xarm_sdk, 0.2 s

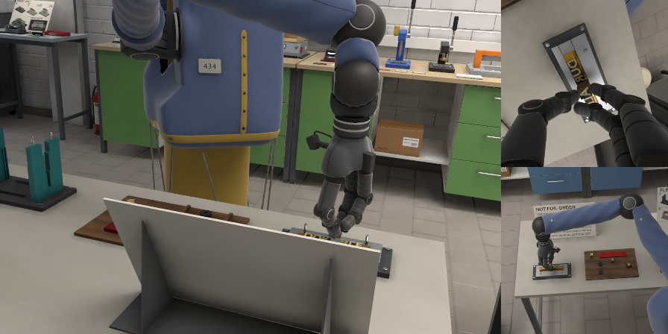R 858 67 954, -6 5 -100, -49 87 7, 2, tips 0 -20 176, 15 17 180, -15 -7 164. Base. Camera 1599 -323 1358, -90 26 -35, 26 97 4
arm.set_servo_cartesian([858.1, 66.5, 954.4, 175.9, -1.6, -150.5])
arm.set_gripper_position(13)
arm.move_thumb(0.0, -19.7, 176.2)
arm.move_index(15.2, 17.4, 180.2)
arm.move_middle(-15.2, -7.0, 163.6)
base.move(0.0, 0.0, 0.0)

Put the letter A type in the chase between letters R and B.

arm.set_servo_cartesian([858.3, 65.6, 952.1, 178.1, -6.4, -150.2])
arm.set_gripper_position(0)
arm.move_thumb(0.0, -16.6, 175.0)
arm.move_index(15.2, 12.4, 178.7)
arm.move_middle(-15.2, -7.7, 164.0)
base.move(0.0, 0.1, 0.1)
